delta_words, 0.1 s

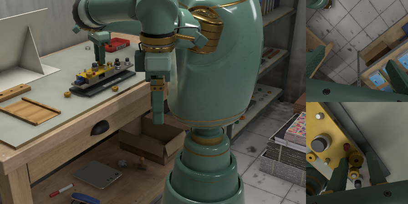R -215 536 1503, 0 100 0, -51 0 86, 33. L 7 362 739, 0 100 0, -1 0 -100, 110. Base. Camera 638, 0 43 90, 100 1 0

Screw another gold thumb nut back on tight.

R right 1 ccw 5 L right 0 B500500500
